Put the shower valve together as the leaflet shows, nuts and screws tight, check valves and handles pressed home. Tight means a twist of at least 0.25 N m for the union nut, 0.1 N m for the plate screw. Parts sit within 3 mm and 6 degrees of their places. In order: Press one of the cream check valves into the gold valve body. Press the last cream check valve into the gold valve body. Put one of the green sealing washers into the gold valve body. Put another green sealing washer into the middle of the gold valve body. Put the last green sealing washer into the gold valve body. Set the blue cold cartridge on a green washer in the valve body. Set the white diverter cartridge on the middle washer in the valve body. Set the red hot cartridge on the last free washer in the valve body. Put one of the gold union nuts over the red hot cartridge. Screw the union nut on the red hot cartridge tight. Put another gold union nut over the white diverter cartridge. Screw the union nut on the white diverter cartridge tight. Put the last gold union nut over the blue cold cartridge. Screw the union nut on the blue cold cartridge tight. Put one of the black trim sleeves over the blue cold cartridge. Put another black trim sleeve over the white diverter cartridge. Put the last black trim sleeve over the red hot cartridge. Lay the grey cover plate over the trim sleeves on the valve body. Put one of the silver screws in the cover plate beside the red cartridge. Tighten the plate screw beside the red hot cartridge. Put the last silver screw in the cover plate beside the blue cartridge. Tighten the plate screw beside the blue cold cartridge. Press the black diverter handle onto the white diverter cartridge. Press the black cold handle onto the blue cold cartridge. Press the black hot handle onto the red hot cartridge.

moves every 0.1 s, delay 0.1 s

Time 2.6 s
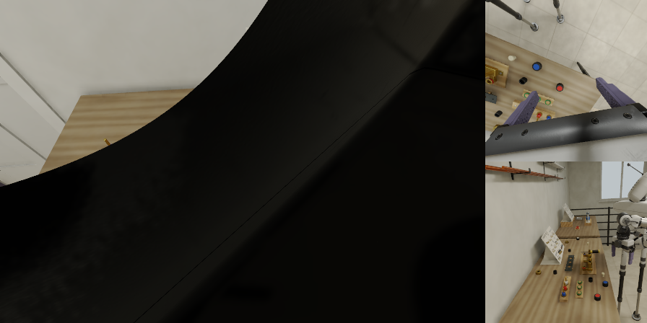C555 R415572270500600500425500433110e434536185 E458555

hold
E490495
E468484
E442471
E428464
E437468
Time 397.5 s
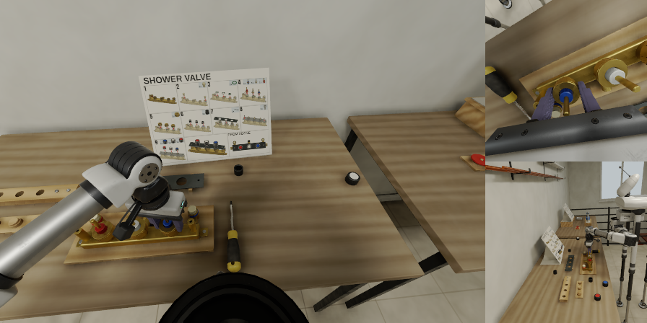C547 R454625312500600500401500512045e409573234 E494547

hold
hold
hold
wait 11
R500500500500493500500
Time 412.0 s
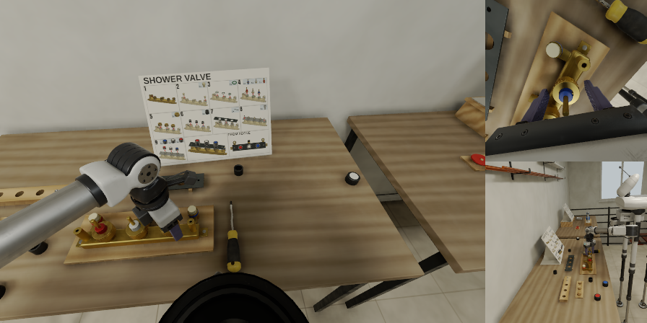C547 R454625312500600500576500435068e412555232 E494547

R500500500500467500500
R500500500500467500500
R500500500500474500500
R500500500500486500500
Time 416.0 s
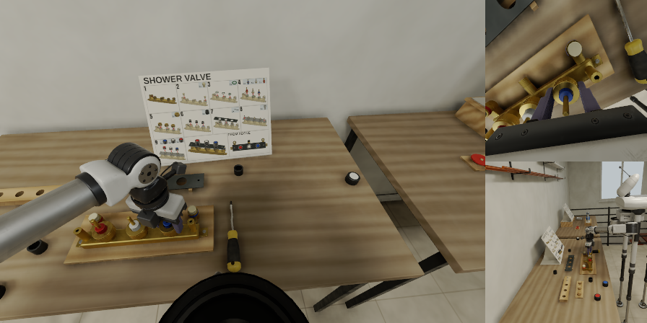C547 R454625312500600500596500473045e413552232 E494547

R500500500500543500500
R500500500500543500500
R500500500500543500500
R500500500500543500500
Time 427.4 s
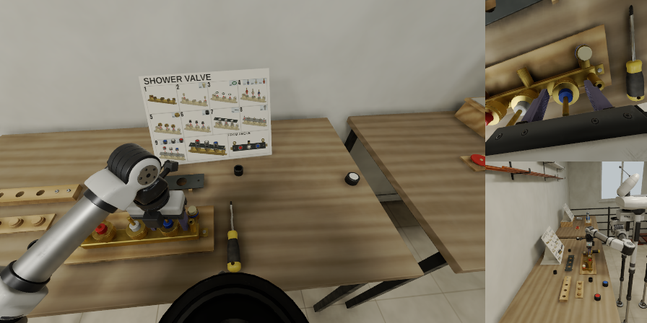C547 R454626312501600500600499500068e410591236 E494547

hold
R500500500500500500460
R500500500500500500490
R500500500500500500490
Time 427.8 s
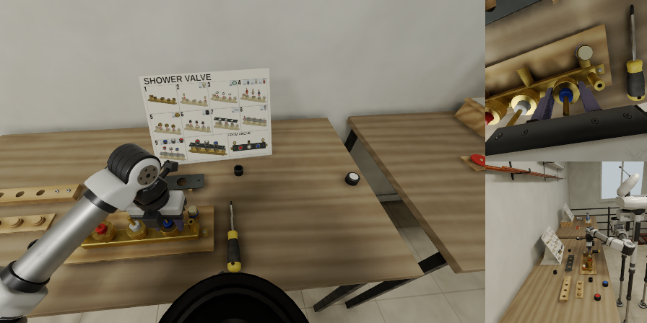C547 R454626312501600500600499500045e410591236 E494547

R500500500500500500490
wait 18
R500500500500504500500
R500500500500517500500
R500500500500531500500
R500500500500538500500
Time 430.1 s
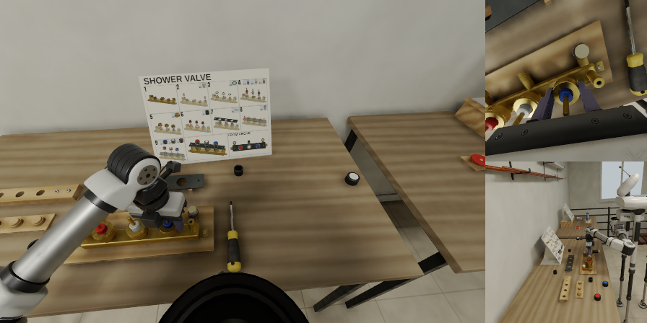C547 R454626312501600500600499491045e410591236 E494547

R500500500500540500500
R500500500500540500500
R500500500500540500500
R500500500500539500500
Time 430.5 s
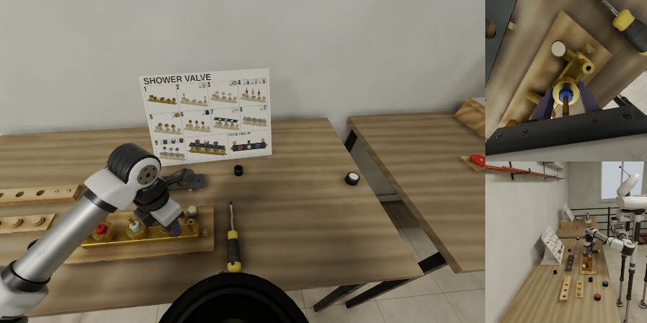C547 R454626312501600500576499435045e410591237 E494547

R500500500500539500500
R500500500500540500500
R500500500500540500500
R500500500500540500500
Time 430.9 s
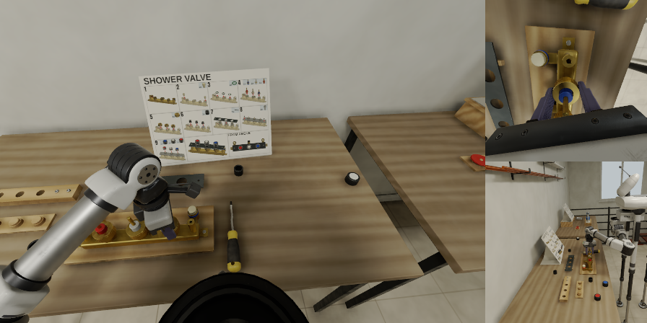C547 R454626312501600500531499405045e410591237 E494547

R500500500500540500500
R500500500500540500500
R500500500500539500500
R500500500500539500500
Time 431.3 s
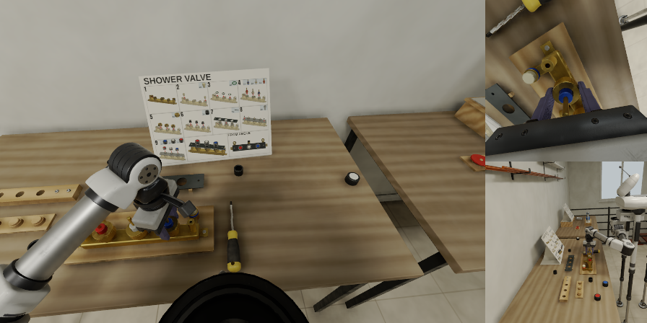C547 R454626312500600499476499403045e410591237 E494547

R500500500500540500500
R500500500500540500500
R500500500500540500500
R500500500500540500500
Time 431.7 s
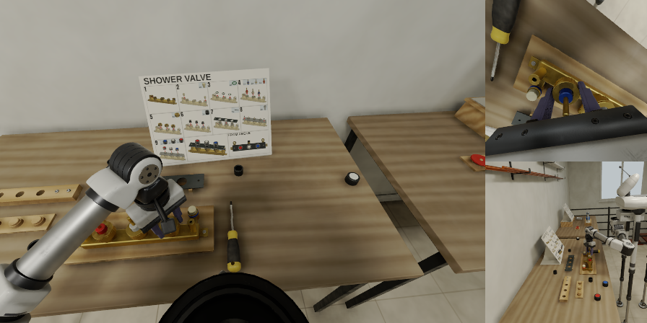C547 R454626312500600499429499430045e410592237 E494547

R500500500500540500500
R500500500500536500500
R500500500500523500500
hold
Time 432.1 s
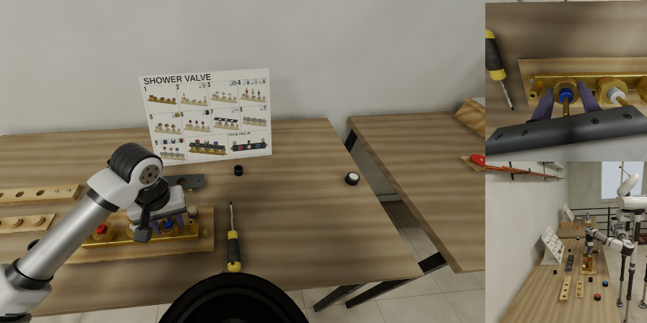C547 R454626312499600499405499470045e410592238 E494547

hold
R500500500500500500523e498481496
hold
hold
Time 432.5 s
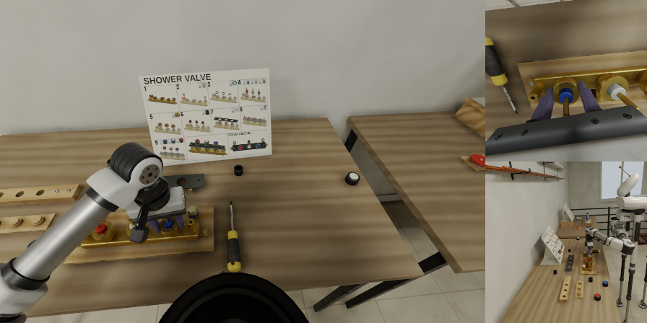C547 R454626312499600499402499478045e410589237 E494547

hold
hold
hold
hold
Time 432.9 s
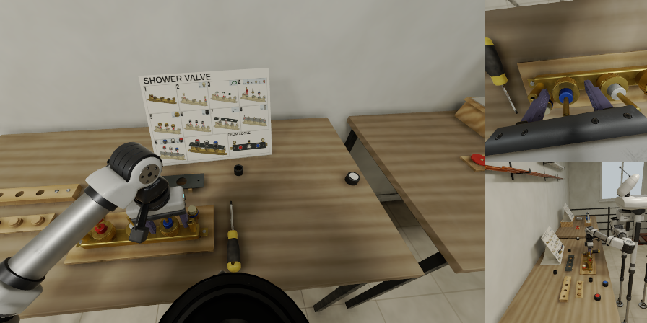C547 R454626312499600500402499478068e409587236 E494547

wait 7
R500500500500500500460
R501500500500500500460e499492498
R501500500500500500460e499488497
Re499490498
hold
R500500500500500500460
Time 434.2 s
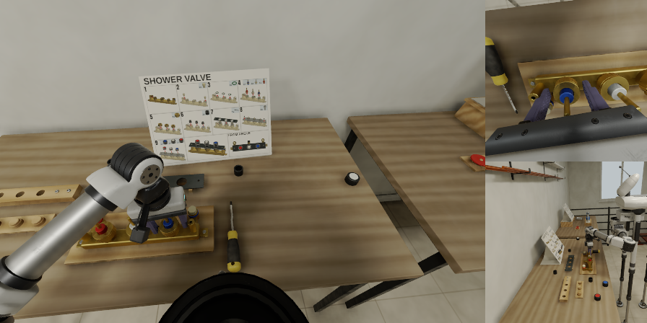C547 R455626312499600500402499478054e409584236 E494547

R500499500500500500460
R500499500500500500490
R500499500500500500490
R501499500500500500490
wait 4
R500499500500501500500e500495499
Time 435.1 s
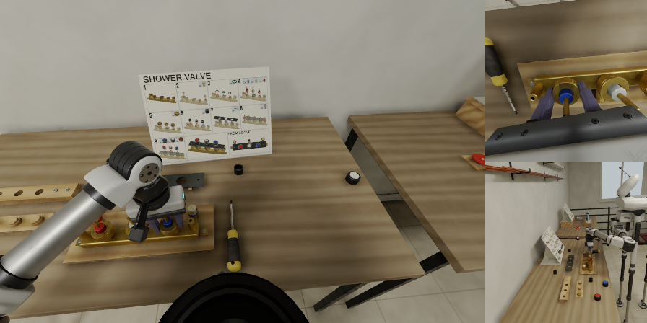C547 R454625312499600499403499478045e409582236 E494547

R500499500500503500500e500490498
R501499500500504500500e499486497
R501499500500505500500e499486498
R501499500500505500500e500492499
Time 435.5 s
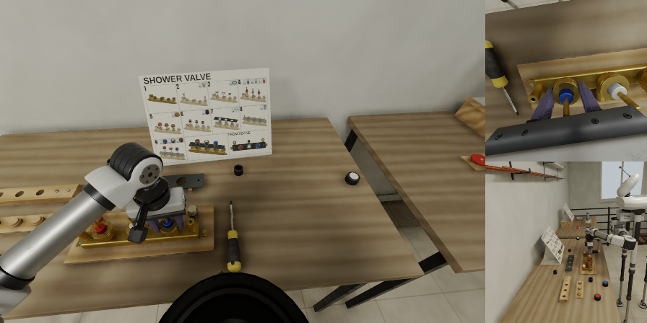C547 R454626312499600499402499481045e409580235 E494547

R500499500500504500500e500496499
R500499500500504500500
R501499500500504500500
R501499500500505500500
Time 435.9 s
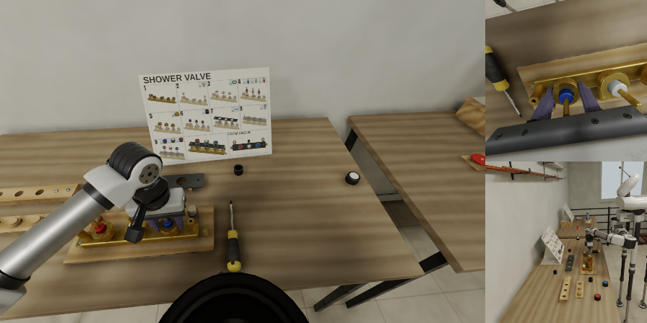C547 R454626312499600499401499487045e409578235 E494547

R501499500500505500500
R500499500500505500500
R500499500500504500500
R500499500500504500500
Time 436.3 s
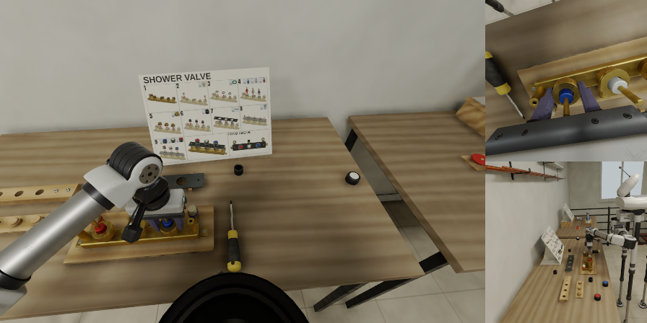C547 R454626312499600500400499493045e409578235 E494547

R501499500500504500500
R501499500500505500500
R501499500500505500500
R500499500500504500500
